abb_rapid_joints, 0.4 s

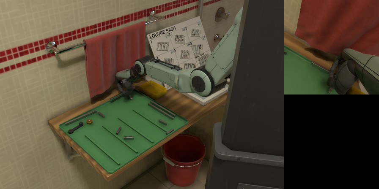R joints -50 22 61 -3 -39 5, 502 520 29, 8 9 -99, 68 72 12, 0, tips 22 46 129, 24 67 131, 8 54 76, -13 51 67. Torso joints 760. Base. Camera -695 205 832, 82 15 -55, 18 -98 0
MoveAbsJ [-49.9,21.5,61.5,-3.4,-39.0,4.8], vmax, fine, tool0;
g_MoveTo 0.0;
Set_thumb [22.2,45.7,129.0];
Set_index [24.4,67.4,131.2];
Set_middle [8.4,53.7,75.8];
Set_ring [-13.4,51.3,67.1];
Set_torso [760.3];
Set_base [0.0,0.0,0.0];

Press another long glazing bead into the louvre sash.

MoveAbsJ [-49.8,14.0,72.6,-3.0,-42.7,4.3], vmax, fine, tool0;
Set_thumb [22.5,52.0,125.7];
Set_index [25.7,60.6,127.7];
Set_middle [8.5,52.9,76.4];
Set_ring [-13.4,50.5,67.6];
